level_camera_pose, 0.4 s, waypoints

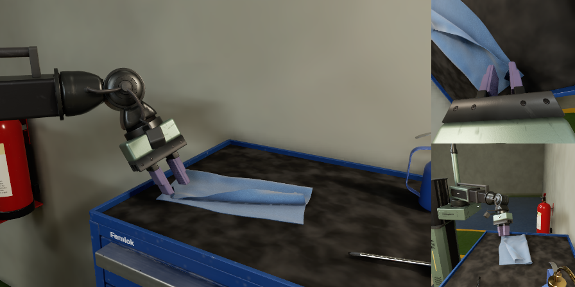R -74 286 642, 46 88 -11, -78 33 -53, 24. Camera 1277, 0 31 95, 100 0 0
R482572410546588489422533447024

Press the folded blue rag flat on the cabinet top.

R482571412534587465418510444028
